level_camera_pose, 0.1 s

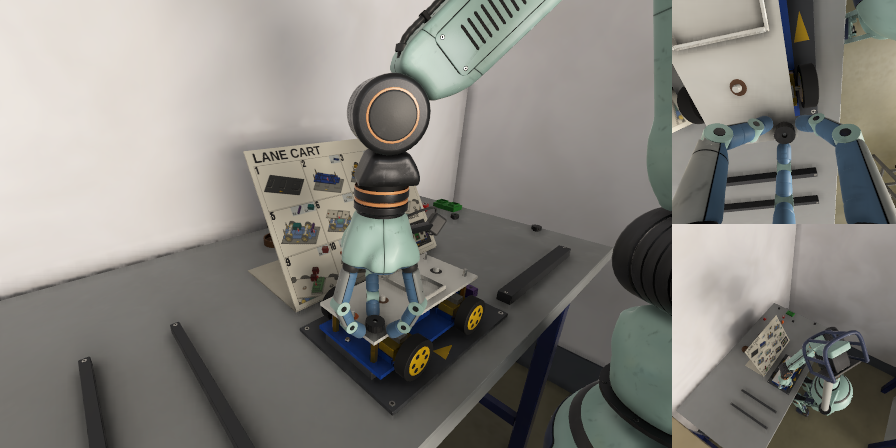R 49 269 348, 0 100 0, 0 0 -100, 31, tips 0 -23 146, 21 12 147, -20 12 146. Base. Camera 360, 0 37 93, 100 0 0
R512567337500600500500500400031t500500500i500500500m500500500 B500500500

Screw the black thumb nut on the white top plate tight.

R512567337500600501546501411031i500499500m500499500
